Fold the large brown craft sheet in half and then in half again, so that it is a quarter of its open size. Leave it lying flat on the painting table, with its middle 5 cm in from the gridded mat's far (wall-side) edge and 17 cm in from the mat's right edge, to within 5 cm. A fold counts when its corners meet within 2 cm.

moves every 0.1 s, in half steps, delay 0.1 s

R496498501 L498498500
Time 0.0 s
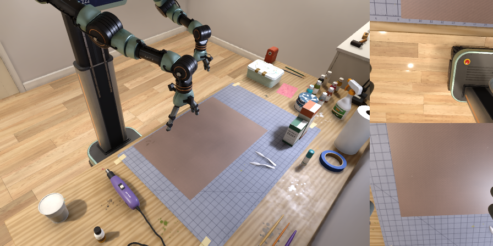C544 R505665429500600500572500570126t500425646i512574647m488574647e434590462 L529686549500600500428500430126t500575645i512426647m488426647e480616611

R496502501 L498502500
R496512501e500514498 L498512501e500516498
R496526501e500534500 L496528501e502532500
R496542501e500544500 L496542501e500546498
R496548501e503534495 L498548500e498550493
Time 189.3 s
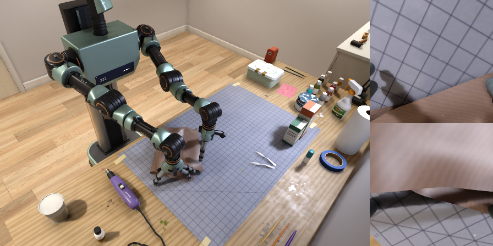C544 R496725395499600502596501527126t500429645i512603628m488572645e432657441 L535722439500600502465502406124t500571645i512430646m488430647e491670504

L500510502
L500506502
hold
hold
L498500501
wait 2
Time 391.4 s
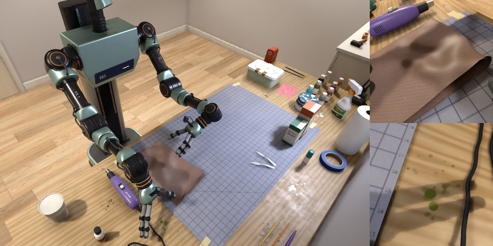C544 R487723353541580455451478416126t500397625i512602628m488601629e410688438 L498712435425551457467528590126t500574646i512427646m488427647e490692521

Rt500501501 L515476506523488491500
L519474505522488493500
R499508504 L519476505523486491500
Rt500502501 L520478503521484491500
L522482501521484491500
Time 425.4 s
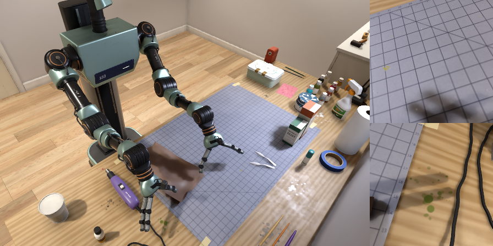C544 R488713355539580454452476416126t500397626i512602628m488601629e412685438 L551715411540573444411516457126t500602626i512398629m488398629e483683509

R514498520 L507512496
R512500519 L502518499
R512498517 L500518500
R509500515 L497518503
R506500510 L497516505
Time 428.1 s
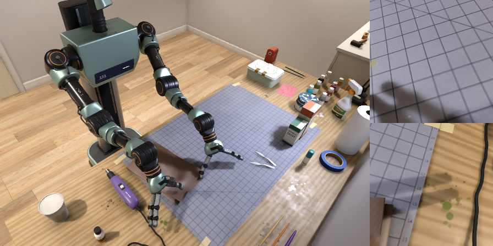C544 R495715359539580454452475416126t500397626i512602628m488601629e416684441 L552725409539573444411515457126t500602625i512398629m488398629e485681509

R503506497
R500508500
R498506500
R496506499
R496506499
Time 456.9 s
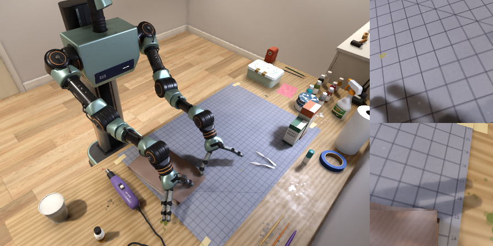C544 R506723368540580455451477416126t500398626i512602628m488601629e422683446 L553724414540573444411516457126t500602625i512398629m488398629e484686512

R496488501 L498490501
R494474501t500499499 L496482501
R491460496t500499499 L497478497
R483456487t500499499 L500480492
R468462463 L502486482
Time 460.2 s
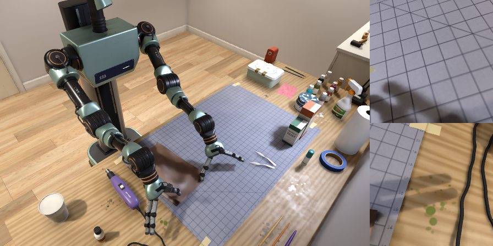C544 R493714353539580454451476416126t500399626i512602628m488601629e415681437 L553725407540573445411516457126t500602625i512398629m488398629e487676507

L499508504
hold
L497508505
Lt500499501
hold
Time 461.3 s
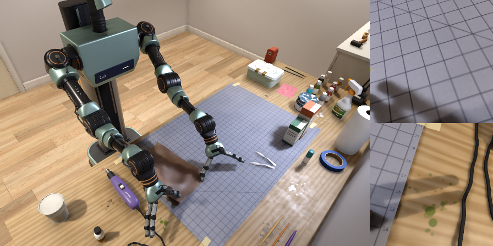C544 R492718352539580454451476416126t500399626i512602628m488601629e415681436 L553725407539573444411514457126t500603625i512398629m488398629e488675507

R498512501 L497508505
Lt500498501
hold
hold
hold
hold
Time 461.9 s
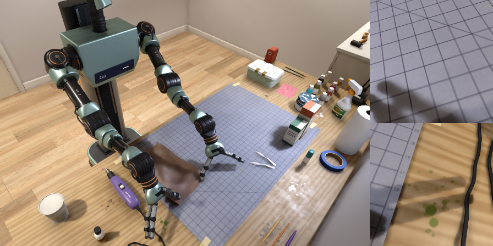C544 R492720352539580454451476416126t500399626i512602628m488601629e414681436 L553725406538573443411513457126t500602626i512398629m488398629e488675507

R500500502
hold
R500502502
Lt500500501
R500502502
R500502500 L499510506
R497502497
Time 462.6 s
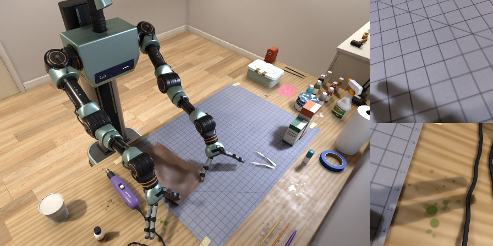C544 R492721352539580454451476416126t500399626i512602628m488601629e415681436 L553725407539573444411514457126t500603625i512398629m488398629e488675507

R491500494
R489502493 Lt500498501
R489502493
R489502493
R489502493
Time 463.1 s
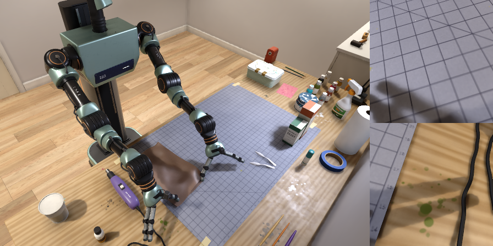C544 R490722350539580454451476416126t500399626i512602628m488601629e414681435 L553725407538573444411513457126t500602625i512398629m488398629e488675507

R489502493t500499499
R491502494
R495502497t500498499
R496502499
hold
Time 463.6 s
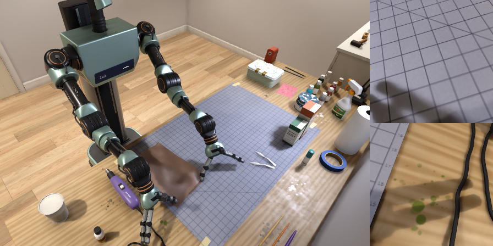C544 R489722348539580454451476416126t500398625i512602628m488601629e412681434 L553725407538573443411513457126t500602625i512398629m488398629e488675507

hold
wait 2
R496502499
R495502497
R493502494t500501500
R493500494
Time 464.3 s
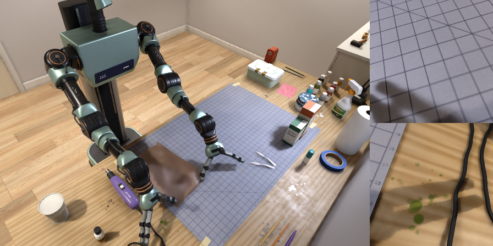C544 R488723348540580454451476416126t500397625i512602628m488601629e412681434 L553725407538573443411513457126t500602625i512398629m488398629e488675507

R493500494
R493502496
hold
Lt500499501
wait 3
R498494500
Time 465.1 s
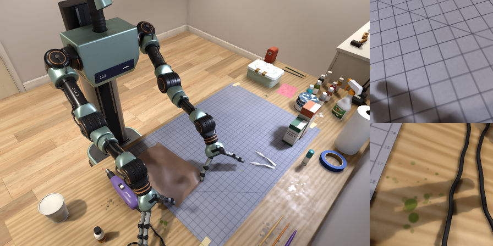C544 R487723347540580455451477416126t500398625i512602628m488601629e411681433 L553725407539573444411513456126t500602625i512398629m488398629e488675507

R498484500
R500472500t500499500
R500466502
R500462502
R500464502 Lt500498502
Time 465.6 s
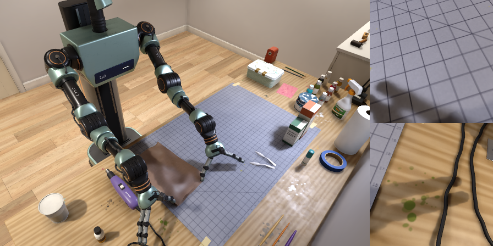C544 R487717346539580454451476416126t500398626i512602628m488601629e412680433 L553725407538573443411513457126t500602625i512398629m488398629e488675507

R500476500
R500490500
R500498502
hold
hold
R501494511502498507500
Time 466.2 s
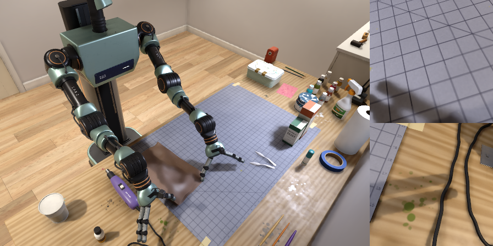C544 R487713346539580454451475416126t500397626i512602628m488601629e412679433 L553725407538573444411513457126t500602625i512398629m488398629e488675507

R503490519504498516500
R506490526505498522500
R505498530507496522500
R505504530506494524500
R505510530505496522500
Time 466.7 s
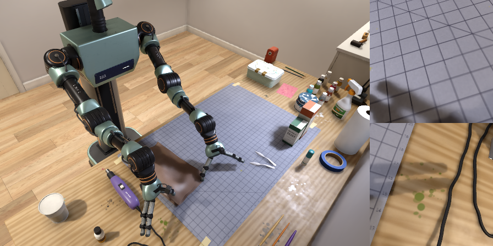C544 R488713352528587459458472414126t500397626i512602628m488601629e417674433 L553725407538573443411513457126t500602625i512398629m488398629e488675507

R502518523503498513500
R500526516 Lt500497502
R496526507500500502500
R497518503
R498508501
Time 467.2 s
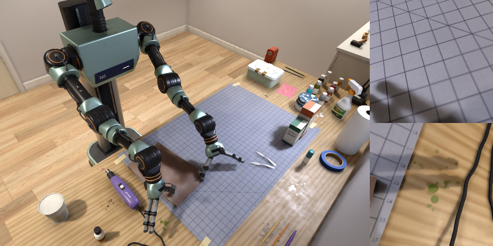C544 R488718356520589460461470413126t500397626i512602628m488601629e420673435 L553725407538573443411513457126t500602625i512398629m488398629e488675507

hold
hold
Lt500498502
hold
R500500500
hold
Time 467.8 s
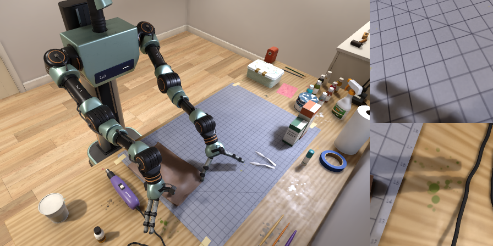C544 R488719356521589460461470413126t500397626i512602628m488601629e420673436 L553725407538573443411513457126t500602625i512398629m488398629e488675507

R498500501
R498502501
hold
R500500502
R498500501
R494502499
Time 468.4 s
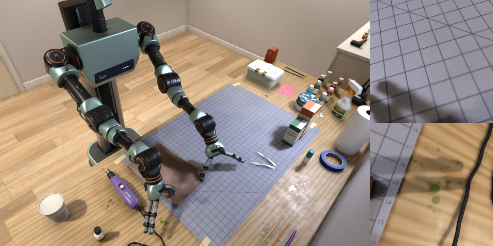C544 R488720356520589460461470413126t500397626i512602628m488601629e420673435 L553725407538573443411513457126t500602625i512398629m488398629e488675507

R489502495
R485502494
R485502494
R487502495t500501500
R487502495
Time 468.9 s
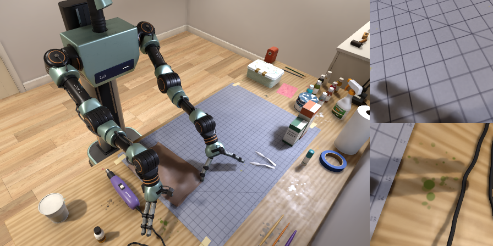C544 R486721354521589460461470413126t500397626i512602628m488601629e418675435 L553725407538573443411513457126t500602625i512398629m488398629e488675507

R485502494
R485502494
R485502494
R487502495 Lt500497503
hold
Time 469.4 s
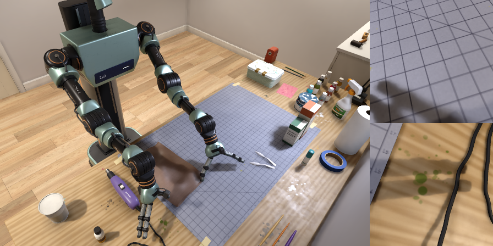C544 R482721353521589460461470413126t500398626i512602628m488601629e416676434 L553725407539573443411513457126t500602625i512398629m488398629e488675507

R496502499
Lt500497502
hold
hold
Rt500499500
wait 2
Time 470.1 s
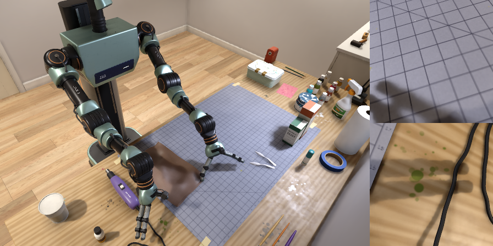C544 R481721352521590461461471413126t500398625i512602628m488601629e415676434 L553725407538573443411513457126t500602625i512398629m488398629e488675507

R501486502
R501472504498498501500t500501500
R504458509499498506500
R504458517502498515500
R508472527505500522500
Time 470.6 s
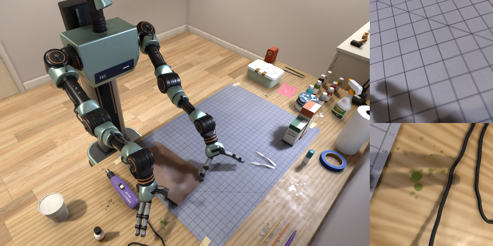C544 R482716353518590461463469412126t500398626i512602628m488601629e416675434 L553725406538573443411513457126t500602625i512398629m488398629e488675507

R507492537506500524500
R504512534504500517500
R500522525
R497526514
R497522505 Lt500498502
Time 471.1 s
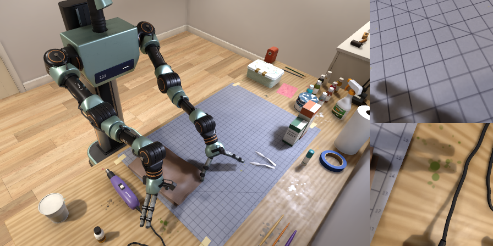C544 R483717360506593464468467411126t500399626i512602628m488601629e422670436 L553725407538573443411513457126t500602625i512398629m488398629e488675507

R498512501
hold
hold
Rt500499499
hold
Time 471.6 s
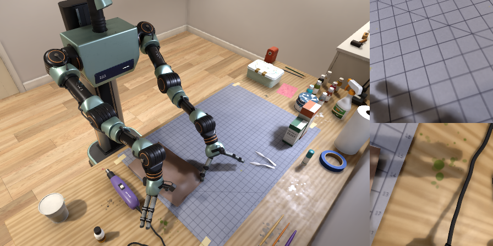C544 R483719360506593464467467411126t500399626i512602628m488601629e422671436 L553725407538573444411513457126t500602625i512398629m488398629e488675507

R500500502t500498499
hold
hold
Lt500497503
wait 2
R498500501
R498502501
R494502501t500501500 Lt500497502
R490502498
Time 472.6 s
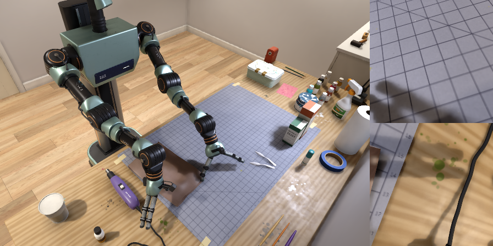C544 R483720360506593464467467411126t500397625i512602628m488601629e422671436 L553725407538573443411513457126t500602626i512398629m488398629e488675507

R486502497
R484502496
R483502496
R484500496
R484502496
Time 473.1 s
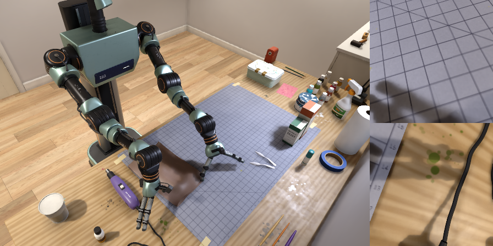C544 R479720359506593464467468411126t500399626i512602628m488601629e420674436 L553725407538573443411513457126t500602625i512398629m488398629e488675507

R484502496
R485500494t500499499
R486502497
R490502498
R494502501t500498499
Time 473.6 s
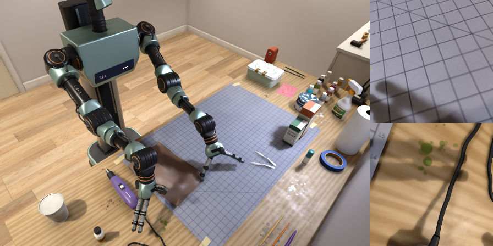C544 R476721358506593464467468411126t500399626i512602628m488601629e417677436 L553725407538573443411513457126t500602625i512398629m488398629e488675507

hold
hold
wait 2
R500486502
R499470504498500500500
R500458510t500501500
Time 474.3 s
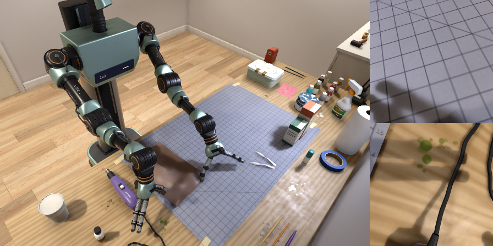C544 R475720358506593464467468411126t500397625i512602628m488601629e417677436 L553725407538573443411513457126t500602625i512398629m488398629e488675507

R500460518
R502468527
R501480531
R501490523
hold
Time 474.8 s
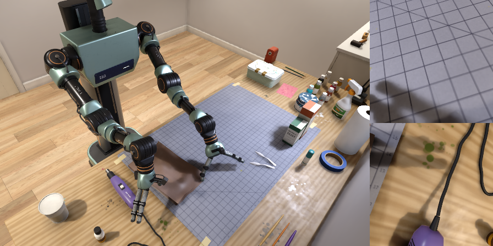C544 R475712363506593463467467411126t500399626i512602628m488601629e417680438 L553725407538573443411513457126t500602625i512398629m488398629e488675507

hold
Lt500498503
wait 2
Lt500497502
R498500500
hold
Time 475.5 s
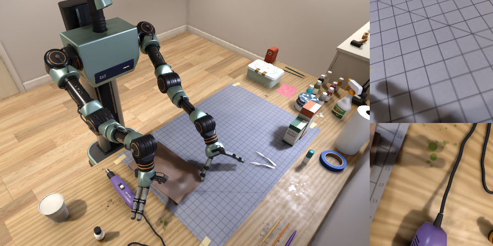C544 R475711364506593463467467411126t500399626i512602628m488601629e418680439 L553725407538573443411513457126t500602626i512398629m488398629e488675507

hold
hold
R518496492499502489500
R537494484495504478500
R539496485494504476500 Lt500498502
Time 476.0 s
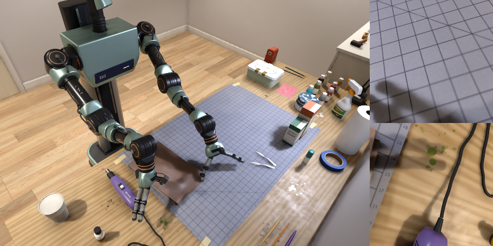C544 R478711362510592463465468412126t500399626i512602628m488601629e418680438 L553725407538573443411513457126t500602626i512398629m488398629e488675507

R534502488496504476500
R529504491498504477500
R527504490495502478500 Lt500497502
R527504492493502480500
R527508492493502480500
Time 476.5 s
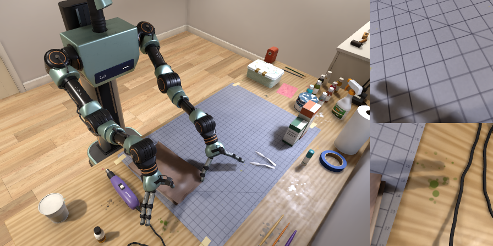C544 R487712359527587458456473415126t500399626i512602628m488601629e417681438 L553725407538573443411513457126t500602625i512398629m488398629e488675507

R527508492493500480500
R527510492493500480500
R523518491
R520528493
R514532495
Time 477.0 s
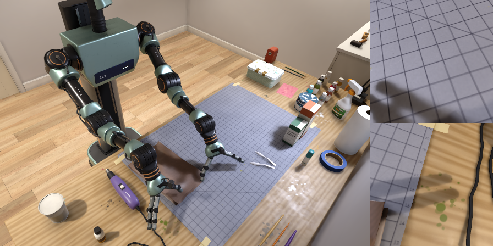C544 R494715356539580454451475416126t500399626i512602628m488601629e416683439 L553725407538573443411513457126t500602625i512398629m488398629e488675507

R504534501
R500520502
Lt500498502
hold
hold
R498500501
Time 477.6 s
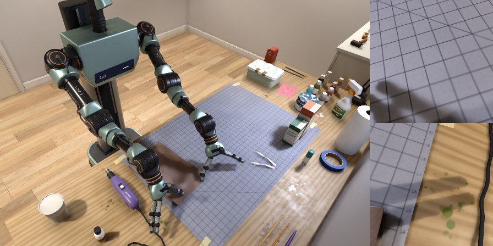C544 R496721356539580454451475416126t500399626i512602628m488601629e417682439 L553725407538573443411513457126t500602625i512398629m488398629e488675507

hold
R498502501
hold
R500502500
R500504500 Lt500497502
hold
R498502500
